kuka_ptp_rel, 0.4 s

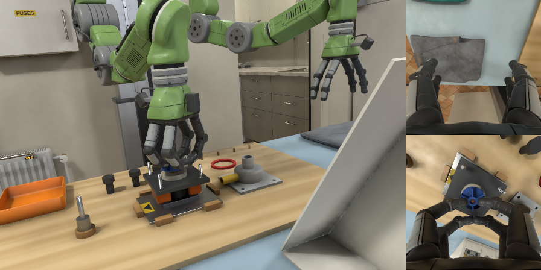R joints -8 29 6 73 127 139 14, 587 -128 89, 0 0 -100, -51 86 0, 15, tips 18 -16 131, 18 15 131, -18 6 129, -18 -6 129. L joints 25 -8 70 50 122 145 -173, 478 386 153, 0 0 -100, 0 -100 0, 126, tips 18 74 147, 18 -74 147, -18 -74 147, -18 74 147. Torso joints 807. Base. Camera 1091 -290 280, -89 38 -25, 41 91 -9

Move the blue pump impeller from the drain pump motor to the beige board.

R: PTP_REL {A1 0.01, A2 -0.32, A3 1.37, A4 0.37, A5 -2.06, A6 2.77, A7 -2.06}
R: GRIP(0.0)
R: SET_thumb({thumb_x 0.0, thumb_y 1.9, thumb_z -0.6})
R: SET_index({index_x 0.0, index_y -1.9, index_z -0.8})
R: SET_ring({ring_x 0.0, ring_y 1.3, ring_z 0.1})
